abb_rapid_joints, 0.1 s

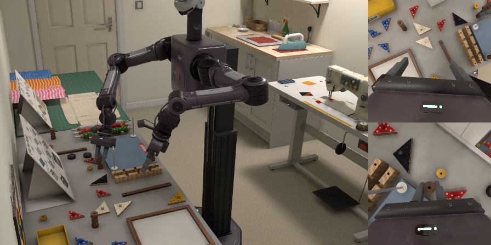R joints 73 26 -106 86 -38 -19 -83, 531 -3 42, 31 32 -89, 71 -70 0, 27. L joints 76 100 -84 123 -58 1 -98, 414 379 214, 37 -21 -91, -50 -87 0, 110. Torso joints 800. Base. Camera 819 1696 997, -36 -84 -41, -92 39 1
T_ROB_R: MoveAbsJ [73.0,25.7,-106.1,86.2,-37.8,-18.7,-83.4], vmax, fine, tool0;
T_ROB_R: g_MoveTo 26.9;
T_ROB_L: MoveAbsJ [75.9,100.3,-83.5,122.6,-57.6,1.3,-97.8], vmax, fine, tool0;
T_ROB_L: g_MoveTo 110.0;
Set_torso [800.4];
Set_base [0.0,0.0,0.0];

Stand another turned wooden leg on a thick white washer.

T_ROB_R: MoveAbsJ [73.2,25.8,-105.9,86.5,-38.1,-18.7,-83.2], vmax, fine, tool0;
T_ROB_R: g_MoveTo 0.1;
Set_base [0.0,-0.1,0.0];
